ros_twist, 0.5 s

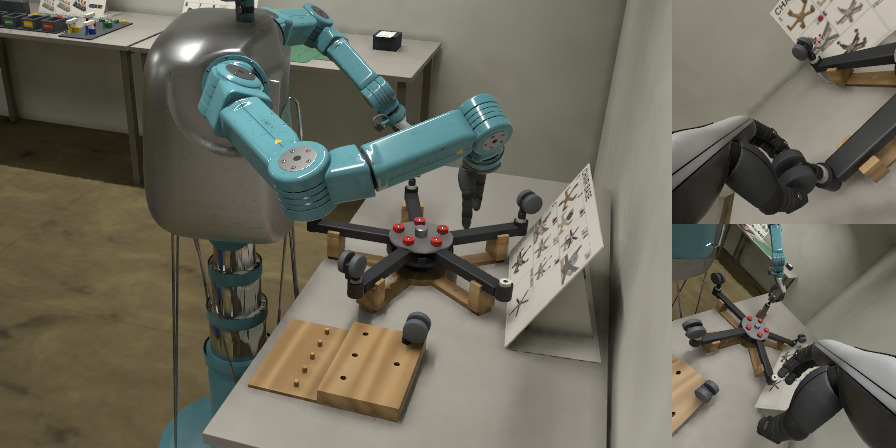R 467 -348 365, 0 0 -100, 26 97 0, 57, tips 15 11 124, 23 83 125, 7 83 125. L 432 357 155, 0 9 -100, -100 -2 0, 41, tips 15 -17 124, 24 -73 126, 7 -73 125. Base. Camera 251 -1534 941, -1 89 -46, 100 2 2

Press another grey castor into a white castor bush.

right_twist: {linear: {x: 0.000, y: 0.000, z: 0.000}, angular: {x: 0.00, y: 0.00, z: 0.00}}
right_gripper: {position: 0.057}
right_thumb: {thumb_x: 0.000, thumb_y: 0.000, thumb_z: 0.000}
right_index: {index_x: 0.000, index_y: 0.000, index_z: 0.000}
right_middle: {middle_x: 0.000, middle_y: 0.000, middle_z: 0.000}
left_twist: {linear: {x: 0.000, y: 0.000, z: -0.007}, angular: {x: 0.00, y: 0.00, z: 0.00}}
left_gripper: {position: 0.027}
left_thumb: {thumb_x: 0.000, thumb_y: 0.000, thumb_z: 0.000}
left_index: {index_x: 0.000, index_y: 0.000, index_z: 0.000}
left_middle: {middle_x: 0.000, middle_y: 0.000, middle_z: 0.000}
cmd_vel: {linear: {x: 0.000, y: 0.000}, angular: {z: 0.000}}
